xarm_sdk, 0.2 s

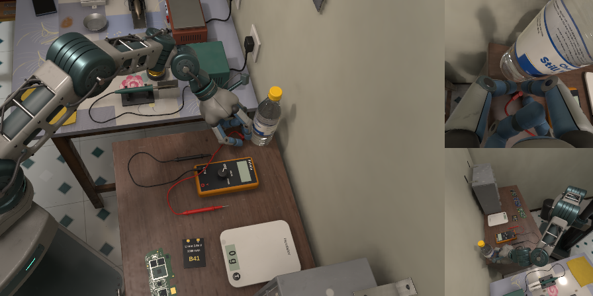R 363 654 19, 69 6 -72, 9 -100 0, 21, tips 0 -18 157, 18 0 158, 0 22 158, 23 0 98. Camera 544 138 923, -20 44 -88, 83 54 8
arm.set_servo_cartesian([363.0, 653.6, 18.7, -179.9, -44.1, 5.2])
arm.set_gripper_position(112)
arm.move_thumb(0.0, -17.9, 157.2)
arm.move_index(18.2, 0.0, 157.6)
arm.move_middle(0.0, 22.2, 157.5)
arm.move_ring(23.4, 0.0, 97.9)

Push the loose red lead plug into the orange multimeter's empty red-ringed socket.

arm.set_servo_cartesian([363.8, 652.8, 16.4, -179.9, -44.1, 5.2])
arm.set_gripper_position(110)
arm.move_thumb(0.0, -17.8, 157.1)
arm.move_index(18.2, 0.0, 157.9)
arm.move_middle(0.0, 22.5, 157.8)
arm.move_ring(23.3, 0.0, 97.9)
